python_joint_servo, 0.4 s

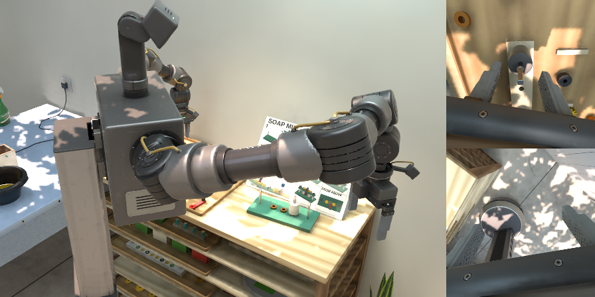R joints 120 42 -115 97 -84 22 141, 532 -353 373, 0 0 -100, 0 -100 0, 110. L joints 83 83 -119 70 -56 11 13, 319 733 96, 0 0 -100, -92 -39 0, 54. Torso joints 900. Base. Camera -66 -1075 1029, 27 84 -47, 95 -30 2
right.servo_j([2.099, 0.731, -2.003, 1.689, -1.463, 0.376, 2.465])
right.gripper.move(0.110)
left.servo_j([1.457, 1.451, -2.073, 1.223, -0.979, 0.187, 0.235])
left.gripper.move(0.054)
torso.move(0.900)
base.move(0.000, 0.000, 0.000)

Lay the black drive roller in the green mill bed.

left.servo_j([1.444, 1.444, -2.076, 1.222, -0.963, 0.187, 0.246])
